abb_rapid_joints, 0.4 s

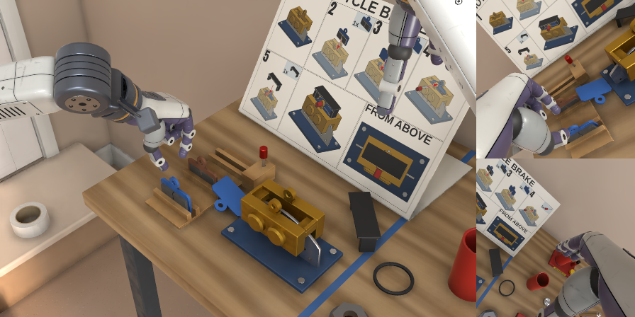R joints 107 21 -72 81 -110 97 -125, 621 -65 1229, 0 0 -100, 100 0 0, 96, tips 15 -12 123, 21 106 124, 4 106 125, -13 107 122, -28 104 102. L joints 61 62 -58 116 52 -74 48, 558 272 975, 4 0 -100, -100 4 -4, 12, tips 15 -27 124, 15 -66 125, 7 -43 74, -10 -40 66, -21 -39 60. Torso joints 681. Camera 131 -275 1554, 55 52 -65, 68 -74 -2
T_ROB_R: MoveAbsJ [106.9,21.5,-72.2,80.8,-110.1,96.6,-124.8], vmax, fine, tool0;
T_ROB_R: g_MoveTo 96.0;
T_ROB_R: Set_thumb [14.9,-11.9,123.1];
T_ROB_R: Set_index [21.1,105.6,124.2];
T_ROB_R: Set_middle [3.9,106.2,125.3];
T_ROB_R: Set_ring [-12.6,106.7,121.6];
T_ROB_R: Set_little [-28.1,104.3,102.2];
T_ROB_L: MoveAbsJ [61.1,62.0,-57.8,116.2,51.8,-74.4,48.4], vmax, fine, tool0;
T_ROB_L: g_MoveTo 12.1;
T_ROB_L: Set_thumb [14.8,-27.3,124.4];
T_ROB_L: Set_index [15.3,-65.7,125.3];
T_ROB_L: Set_middle [6.7,-43.2,73.7];
T_ROB_L: Set_ring [-9.8,-39.8,66.0];
T_ROB_L: Set_little [-21.1,-39.2,59.6];
Set_torso [681.1];

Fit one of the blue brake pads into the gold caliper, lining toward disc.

T_ROB_L: MoveAbsJ [55.0,62.8,-59.5,115.2,46.3,-67.6,50.0], vmax, fine, tool0;
T_ROB_L: Set_thumb [14.8,-27.5,124.4];
T_ROB_L: Set_index [14.5,-66.0,125.2];
T_ROB_L: Set_middle [6.6,-43.3,73.9];
T_ROB_L: Set_ring [-9.9,-40.0,65.2];
T_ROB_L: Set_little [-20.8,-39.1,59.6];
